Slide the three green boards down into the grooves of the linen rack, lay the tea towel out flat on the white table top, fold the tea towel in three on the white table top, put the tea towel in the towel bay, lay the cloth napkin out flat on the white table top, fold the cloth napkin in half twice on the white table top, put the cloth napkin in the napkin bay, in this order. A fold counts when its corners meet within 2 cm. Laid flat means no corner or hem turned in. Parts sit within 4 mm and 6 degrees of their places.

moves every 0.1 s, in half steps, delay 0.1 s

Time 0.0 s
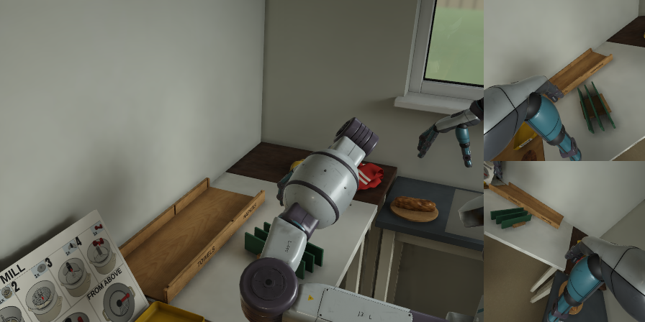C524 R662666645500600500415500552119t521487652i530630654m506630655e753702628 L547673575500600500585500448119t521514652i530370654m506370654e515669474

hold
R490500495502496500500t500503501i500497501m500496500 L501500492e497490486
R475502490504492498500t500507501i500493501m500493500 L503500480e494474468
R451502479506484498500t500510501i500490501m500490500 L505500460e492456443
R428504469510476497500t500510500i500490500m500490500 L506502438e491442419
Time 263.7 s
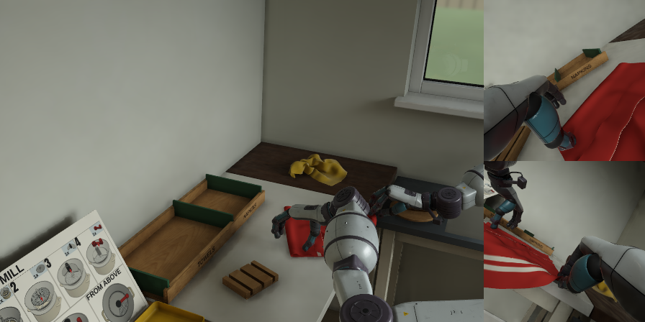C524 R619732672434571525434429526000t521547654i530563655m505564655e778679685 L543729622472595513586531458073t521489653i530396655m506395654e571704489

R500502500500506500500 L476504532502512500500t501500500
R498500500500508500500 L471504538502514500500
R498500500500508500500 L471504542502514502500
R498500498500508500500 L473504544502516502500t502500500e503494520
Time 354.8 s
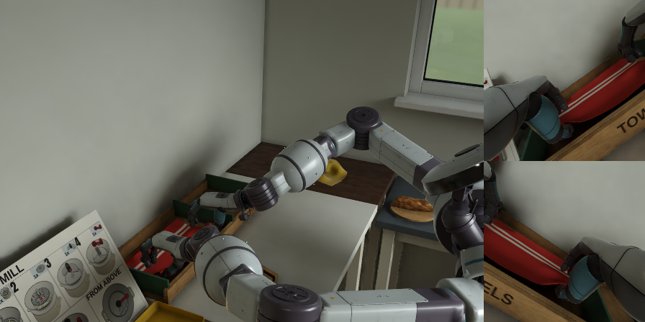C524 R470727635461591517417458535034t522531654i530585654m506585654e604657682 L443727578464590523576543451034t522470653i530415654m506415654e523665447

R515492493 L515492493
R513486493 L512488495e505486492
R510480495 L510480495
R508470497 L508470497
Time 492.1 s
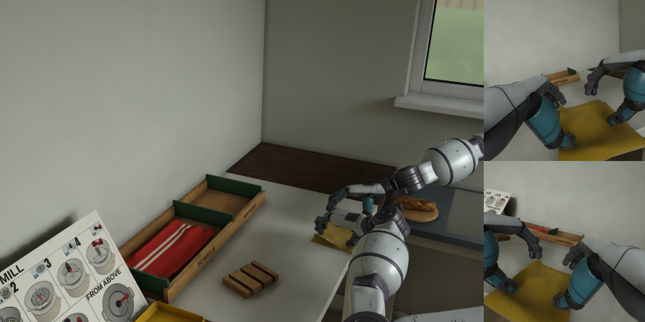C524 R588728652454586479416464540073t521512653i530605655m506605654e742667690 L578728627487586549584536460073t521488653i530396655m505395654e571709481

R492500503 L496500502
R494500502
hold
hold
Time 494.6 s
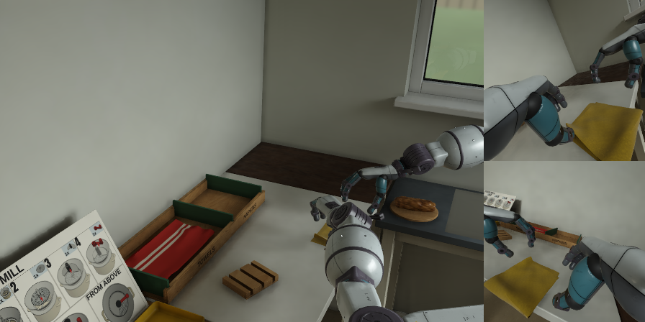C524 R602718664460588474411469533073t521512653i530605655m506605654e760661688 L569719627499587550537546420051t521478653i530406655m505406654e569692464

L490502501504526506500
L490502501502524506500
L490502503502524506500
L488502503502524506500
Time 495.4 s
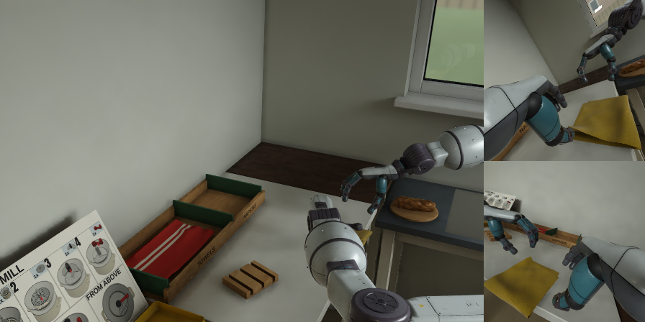C524 R602718664460588474411469533073t521512653i530605655m506605654e760661688 L565720628508586551503551414052t521478653i530406655m505406654e569681465

L494506504502526506500
R500502500 L496508502502526506500
L496506504504524504500
L496510504504524504500
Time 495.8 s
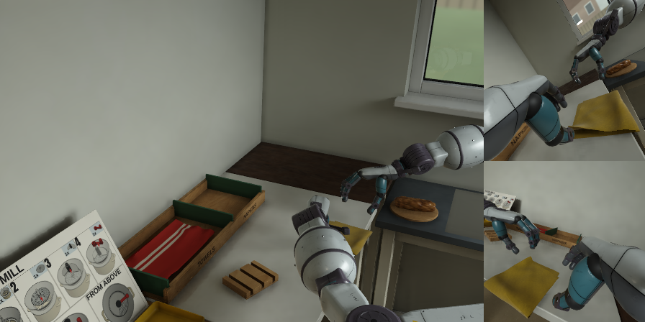C524 R602718664460588474411469533073t521512653i530605655m506605654e759661688 L564721629513586550486552416052t521478653i530406655m505406654e569695469

L496514504504524502500e504542530
L498516506502524502500
L498518506502520502500
L499516508502516502500
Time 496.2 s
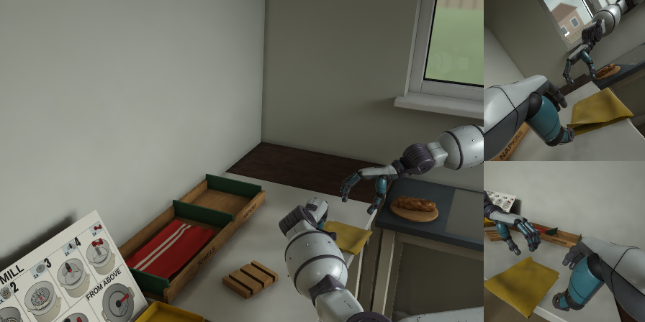C524 R602718664460588474411469533073t521512653i530605655m506605654e759661688 L564724630520585549470553421052t521478653i530406655m505406654e570705476

L500518506
L501516508
L502512506
hold
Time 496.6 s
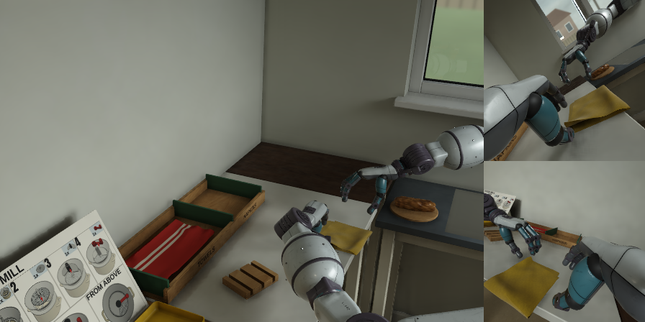C524 R602718664460588474411469533073t521512653i530605655m506605654e759661688 L564727631521584549467554422052t521478653i530406655m505406654e571708478

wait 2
L502500502
L504502506
L507502513
L509504515
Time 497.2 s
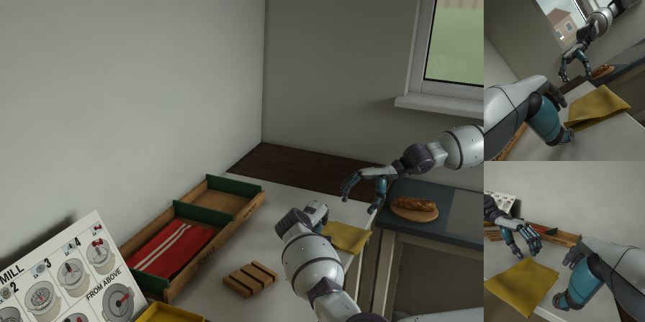C524 R602718664460588474411469533073t521512653i530605655m506605654e759661688 L565727632521585549467553422052t521478653i530406655m505406654e571708480

L511502517
L511502519
L511500521e499492516
L511500521
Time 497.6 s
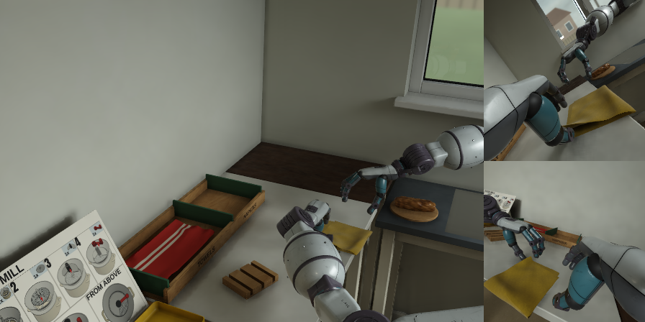C524 R602718664460588474411469533073t521512653i530605655m506605654e759661688 L566727635521585549467553422052t521478653i530406655m505406654e571709482

L509500517
L507500515
L505500510
L503500508
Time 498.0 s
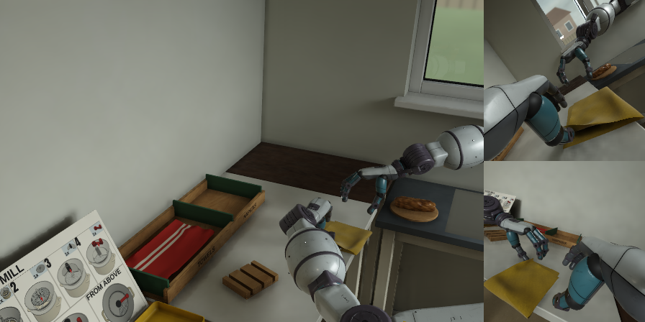C524 R602718664460588474411469533073t521512653i530605655m506605654e759661688 L568728639521585549467553422052t521478653i530406655m505406654e571708485

L502500504
hold
hold
hold
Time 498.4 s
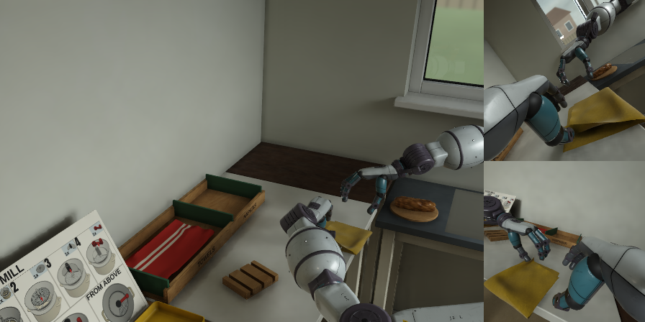C524 R602718664460588474411469533073t521512653i530605655m506605654e759661688 L569728640521585549467553422052t521478653i530406655m505406654e571708486

L498502500496500502500
L498502500494500504500
L498502500490500505500
L498502500485500507500
L498502502481500509500
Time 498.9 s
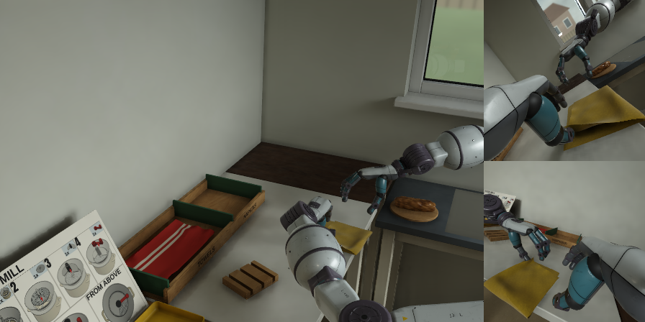C524 R602718664460588474411469533073t521512653i530605655m506605654e759661688 L568728640519588544465548420051t521478653i530406655m505406654e570703487

L500502504479500509500
L502504504479500509500e496446524
L502504504479500509500
L500504504479500511500
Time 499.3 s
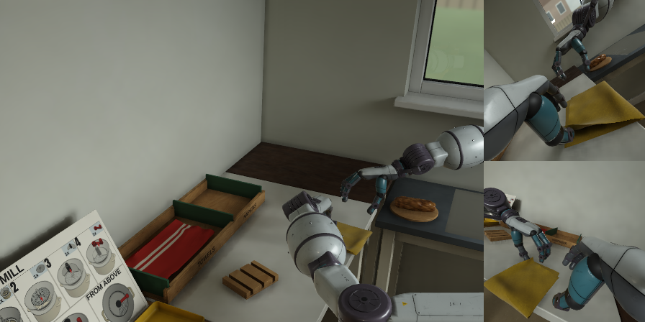C524 R602718664460588474411469533073t521512653i530605655m506605654e759661688 L568729640514594532463535414051t521478653i530406655m505406654e570693492

L502504504481500509500
L502504504483500509500
L502506504485500507500
L500502504488500505500
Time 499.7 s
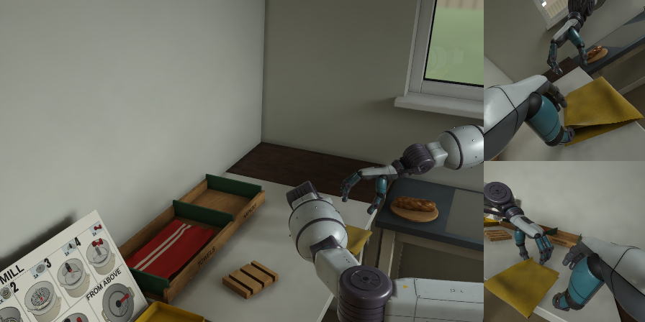C524 R602718664460588474411469533073t521512653i530605655m506605654e759661688 L568730640509597521461523411051t521478653i530406655m505406654e570688496

L502502502492500503500
hold
hold
L500500500
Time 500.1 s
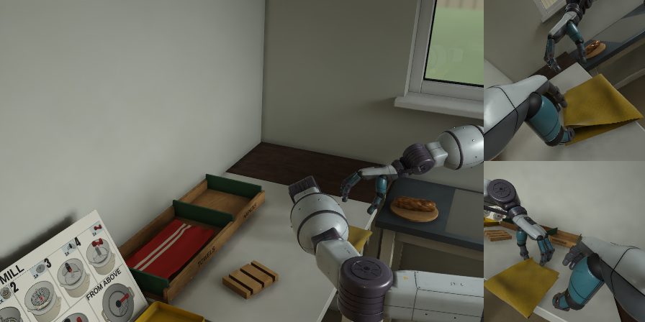C524 R602718664460588474411469533073t521512653i530605655m506605654e759661688 L568731640506599515461516409051t521478653i530406655m505406654e570685499

hold
hold
L498500496t500497500i500504500m500504500
L497500492t500495500i500506500m500505500
L497500490m500505500
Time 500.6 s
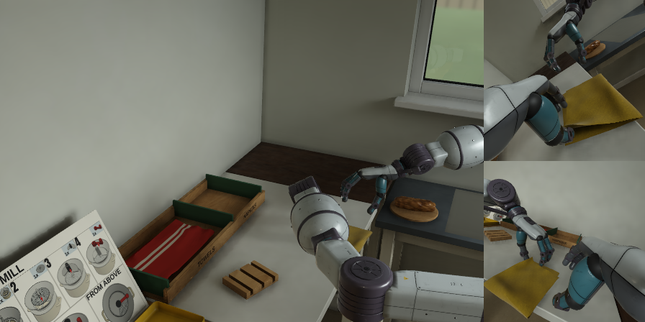C524 R602718664460588474411469533073t521512653i530605655m506605654e759661688 L568731640506599515461516409048t522476653i530408655m506408654e570685499

L497502492t500496500i500506500m500505500
L498502494t500497500i500506500m500505500
L498502494t500497500i500506500m500505500
L498500494t500496500i500506500m500505500
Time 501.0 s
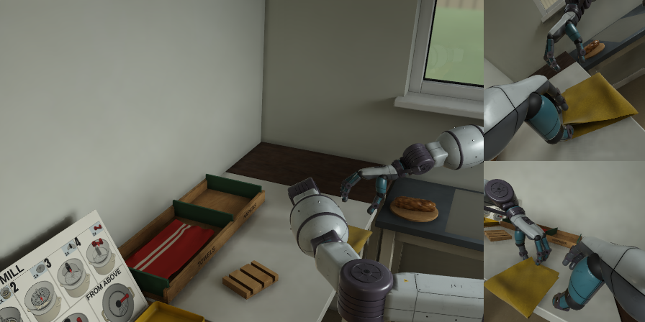C524 R602718664460588474411469533073t521512653i530605655m506605654e759661688 L567731638506599515461516409036t522472653i530416655m506414654e570685497

L496500494t500496500i500506500m500505500
L496500494t500496500i500506500m500505500e498492496
L499502492t500496500i500506500m500505500
L499500492t499496500i500506500m500505500
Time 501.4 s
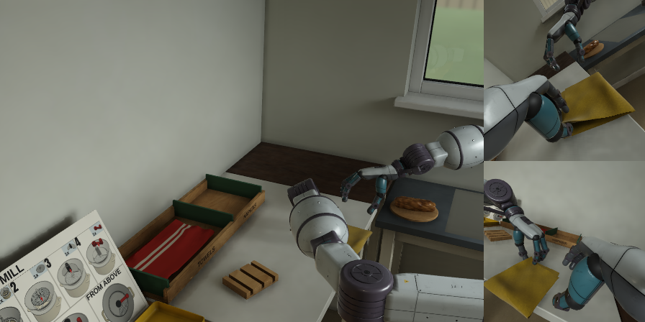C524 R602718664460588474411469533073t521512653i530605655m506605654e759661688 L567731637506599515461516409023t522467653i530424655m506422655e569684496

L498502494t499496500i500506500m500505500
L498500494t500495500i500506500m500505500
L498502494t500495500i500507500m500505500
Lt500495500m500505500
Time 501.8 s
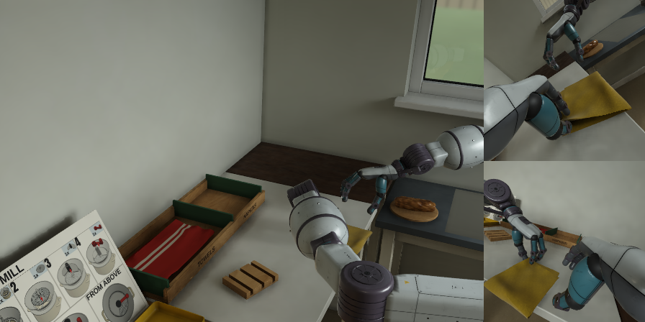C524 R602718664460588474411469533073t521512653i530605655m506605654e759661688 L566732636506599515461516409012t521462653i530431655m506427655e569685495

Lt500495500i500504499m500505500
Lt500495500i500504499m500506500
Lt500495500i500505499m500506500
Lt500495500m500506500
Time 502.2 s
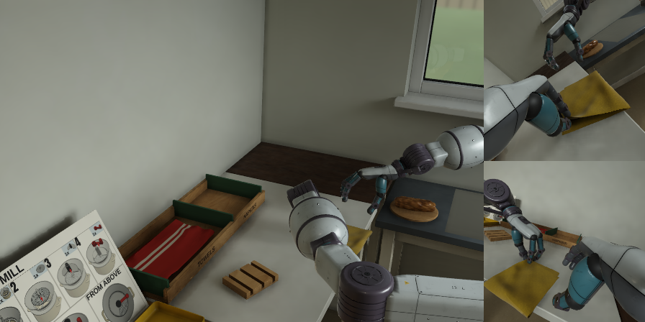C524 R602718664460588474411469533073t521512653i530605655m506605654e759661688 L566732635506599515461516409001t522456653i530436655m506434655e569685494

Lt500493499m500505499
Lt500495499m500502499
Lt501489497i500508497m501504498
Lt501484495i499511496m501505497
Lt502482494i499512495m501506497
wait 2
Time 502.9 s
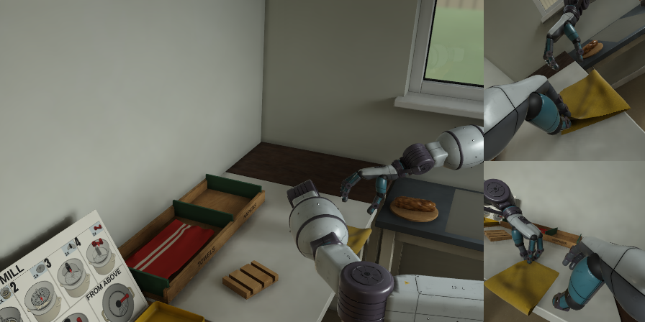C524 R602718664460588474411469533073t521512653i530605655m506605654e759661688 L566732635506599515461516409000t521455654i530437655m506438655e569685494

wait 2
L498498500
L498494500504498498500
L496492500508498497500
L494494498512496495500
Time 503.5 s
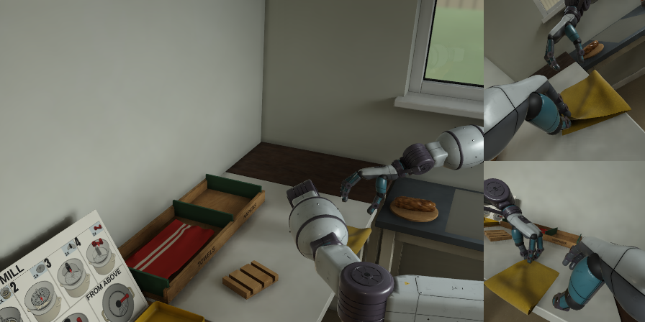C524 R602718664460588474411469533073t521512653i530605655m506605654e759661688 L566731635507598517462518409000t521455654i530437655m506438655e569685494

L492496499512496495500
L490498499514496495500
L490498501514496495500
L490500501512496495500
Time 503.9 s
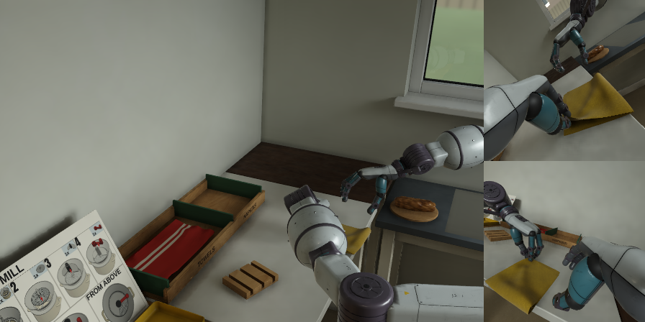C524 R602718664460588474411469533073t521512653i530605655m506605654e759661688 L564730636510596527465529411000t521455654i530437655m506438655e569691489

L492498501510498495500
L494500502506498496500
L496500500504498498500
hold
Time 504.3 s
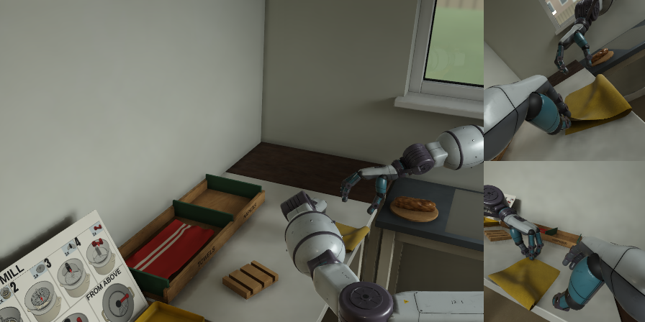C524 R602718664460588474411469533073t521512653i530605655m506605654e759661688 L563729636512594532467534412000t521455654i530437655m506438655e569694487

L500502500
hold
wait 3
R488500499
R474500498500498502500
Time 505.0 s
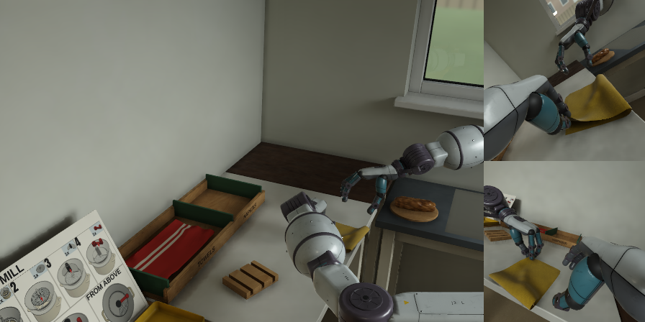C524 R602718664460588474411469533073t521512653i530605655m506605654e759661688 L563730636512594532468534412000t521455654i530437655m506438655e569694487

R456500499
R440500498502500504500
R430500495
R426504491502500504500
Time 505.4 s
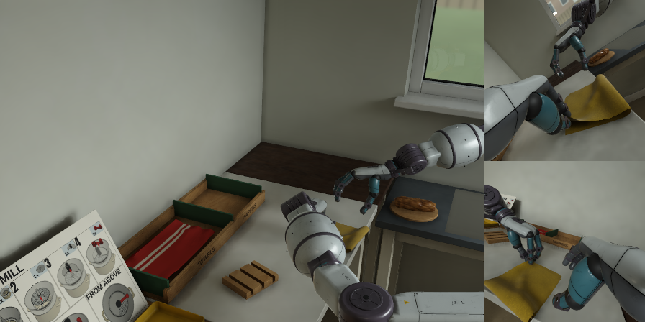C524 R594718663459587473411468533073t521512653i530605655m506605654e751657688 L563730636512594532467534412000t521455654i530437655m506438655e569694487

R431514489
R439528490
R454532493
R470532498
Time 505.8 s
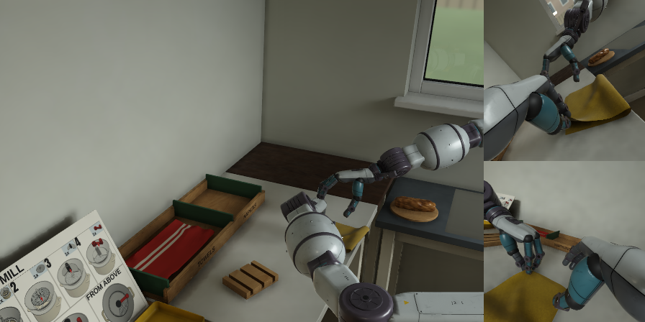C524 R580721661458587474411467532073t521512653i530605655m506605654e736656688 L563730636512594532467534412000t521455654i530437655m506438654e569694487

R486524501
R494520502
R496512502
R498512502
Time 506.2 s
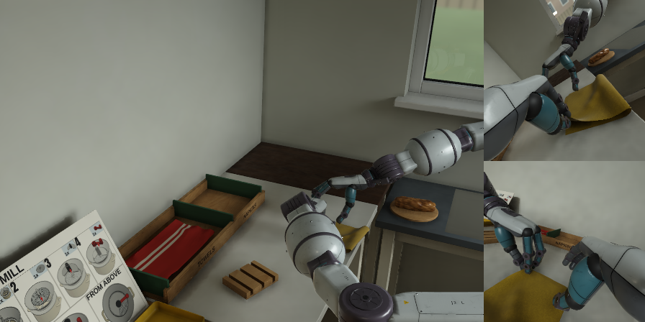C524 R576727661458587474412466532073t521512653i530605655m506605654e731659689 L563730636512594532467534412000t521455654i530437655m506438654e569694487

R498508502
R498506502
R496502504
R494502504
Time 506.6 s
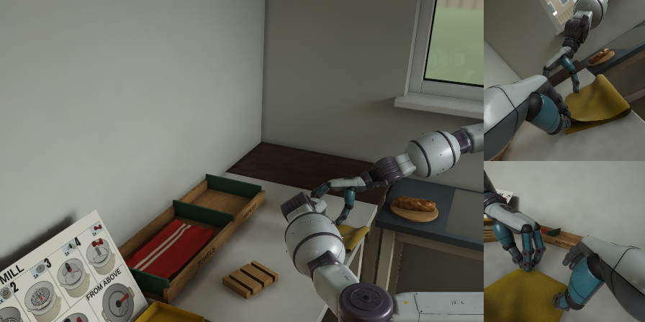C524 R575728661457587474412466532073t521512653i530605655m506605654e730660689 L563730636512594532467534412000t521455654i530437655m506438654e569694487

R494500504
R494500504
R494500504
R494500502
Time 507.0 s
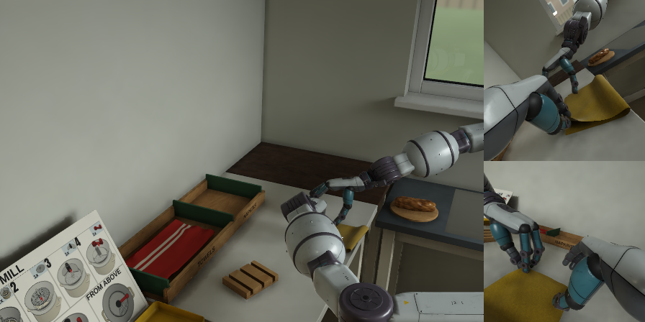C524 R574728662457587474412466532073t521511653i530605655m506605654e729660689 L563730636512594532467534412000t521455654i530437655m506438654e569694487

R494500502
R494500502
hold
R498502502
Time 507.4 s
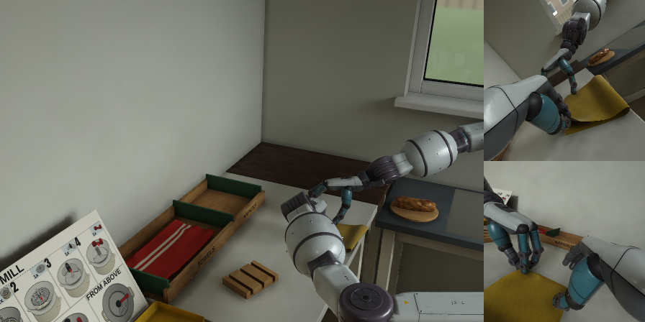C524 R573728662457587474412466532073t521511653i530605655m506605654e728659689 L563730636512594532467534412000t521455654i530437655m506438654e569694487

hold
Rt501499500
R500500500
hold
Lt502486495i499509497m500503498
L500500500498500502500t501497498i500497500m499493500
Rt499500500 L500500500494500502500t501509499i500485501m499480501
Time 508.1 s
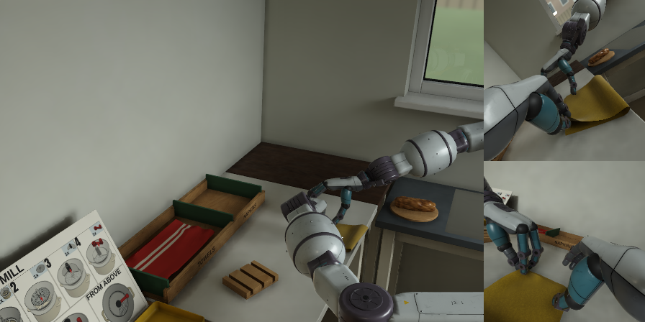C524 R573728662457587474412466532073t522511653i530605655m506605654e727659689 L563730636512594532467534412000t521455654i530437655m506438654e569694487

L500500500492500503500t501513500i500484500m500484500
L500502496490500503500t500514501i500482500m500486500e499470510
L499502492486500505500t500507500i500490499
L497500486482500507500t500502500
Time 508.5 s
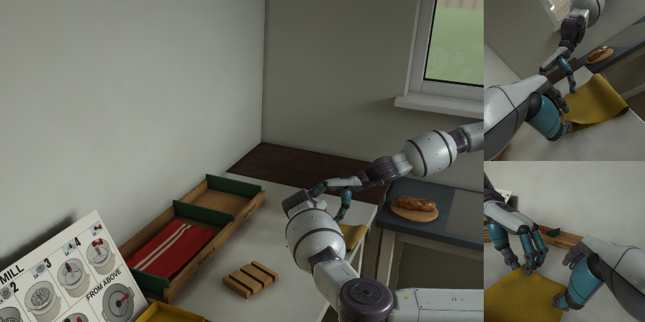C524 R573728662457587474412466532073t522511653i530605655m506605654e727659689 L563730635510596526467528410028t521467653i530418655m506418654e569689489

L495504480477500509500i500499500
L492502475477500509500
L488502471479500509500
L484502469483500507500
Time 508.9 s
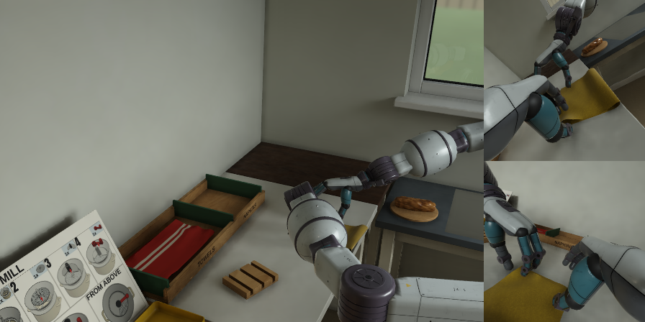C524 R573728662457587474412466532073t521511653i530605655m506605654e727659689 L562731631505599514466515407032t522468653i530416655m505416654e569683490

L482500467490500503500
L484496469494500502500e497484482
L486486471
Rt500501500 L490474477500500500500
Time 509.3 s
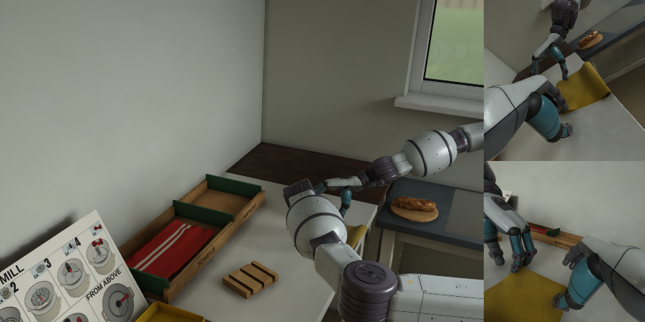C524 R573728662457587474412466532073t521511653i530605655m506605654e727659689 L558731624502600506465506406032t522468653i530416655m505416654e569679487

L493460483504500498500
L497460492508500497500
L496466496510500497500
L496480498506500496500
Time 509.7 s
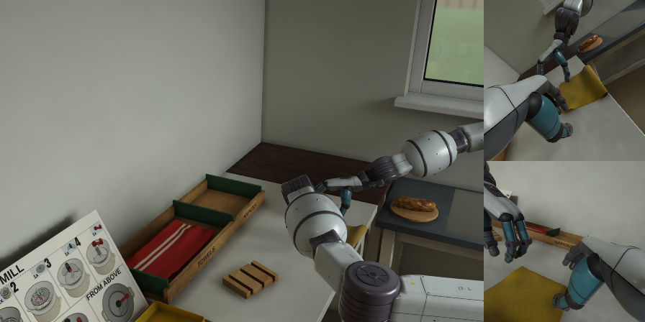C524 R573728662458587474412466532073t522512653i530605655m506605654e727659689 L557724621503600508466509407032t522468653i530416655m505416654e568678484

hold
Rt499500500 L500498502
hold
hold
